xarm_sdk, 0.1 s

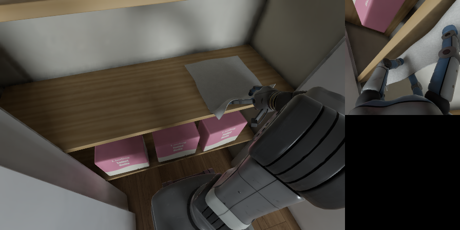R 311 -269 887, 72 -12 -68, 68 0 73, 1, tips 0 -5 122, 91 0 113, 0 9 123, -59 0 123. Camera 10 128 1338, 55 -16 -82, -28 -96 0
arm.set_servo_cartesian([311.2, -269.4, 887.2, 133.0, 4.5, 84.9])
arm.set_gripper_position(6)
arm.move_thumb(0.0, -5.3, 122.1)
arm.move_index(90.6, 0.0, 112.5)
arm.move_middle(0.0, 9.0, 122.8)
arm.move_ring(-59.1, 0.0, 123.2)

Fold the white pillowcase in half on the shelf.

arm.set_servo_cartesian([335.4, -270.4, 897.7, 139.0, 6.4, 84.0])
arm.set_gripper_position(0)
arm.move_thumb(0.0, -2.2, 120.5)
arm.move_index(90.5, 0.0, 113.0)
arm.move_middle(0.0, -1.1, 117.4)
arm.move_ring(-59.5, 0.0, 123.1)
